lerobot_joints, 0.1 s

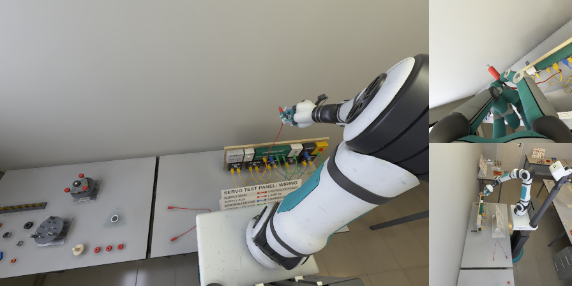R joints 47 3 128 -114 -55 -82, 502 -196 1359, 70 35 -63, -72 30 -63, 16, tips 0 32 88, 11 -4 145, -8 -8 125, -5 -1 140, 18 4 102. Torso joints 937. Base. Camera 14 175 1875, 59 -9 -80, -14 -99 0
{"j1.pos": 46.8, "j2.pos": 3.2, "j3.pos": 127.9, "j4.pos": -113.6, "j5.pos": -54.5, "j6.pos": -81.5, "grip.pos": 10, "thumb_x.pos": 0.0, "thumb_y.pos": 32.3, "thumb_z.pos": 87.5, "index_x.pos": 10.8, "index_y.pos": -3.5, "index_z.pos": 145.5, "middle_x.pos": -7.5, "middle_y.pos": -8.4, "middle_z.pos": 125.2, "ring_x.pos": -4.8, "ring_y.pos": -1.2, "ring_z.pos": 140.1, "little_x.pos": 18.4, "little_y.pos": 3.6, "little_z.pos": 102.0, "t1.pos": 937.1, "forward.pos": 0.0, "left.pos": 0.0, "turn_left.pos": 0.0}

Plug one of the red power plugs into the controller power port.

{"j1.pos": 47.1, "j2.pos": 1.6, "j3.pos": 127.3, "j4.pos": -113.9, "j5.pos": -56.1, "j6.pos": -79.9, "grip.pos": 17, "thumb_x.pos": 0.0, "thumb_y.pos": 28.0, "thumb_z.pos": 99.9, "index_x.pos": -7.5, "index_y.pos": 2.5, "index_z.pos": 132.3, "middle_x.pos": -12.7, "middle_y.pos": -17.9, "middle_z.pos": 109.7, "ring_x.pos": 12.2, "ring_y.pos": -9.4, "ring_z.pos": 126.3, "little_x.pos": 19.9, "little_y.pos": 6.1, "little_z.pos": 92.9, "t1.pos": 937.0, "forward.pos": 0.0, "left.pos": 0.0, "turn_left.pos": 0.0}
